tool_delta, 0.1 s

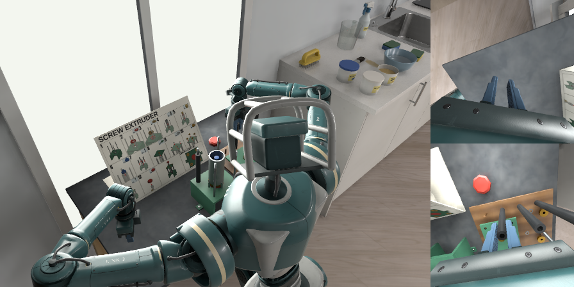R 115 968 1150, 0 100 1, 76 0 65, 17. L -259 1006 636, 0 100 1, -13 -1 99, 22. Base. Camera 1090, 1 68 73, 100 -2 0

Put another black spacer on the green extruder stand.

R500500488500500500483 B500500500
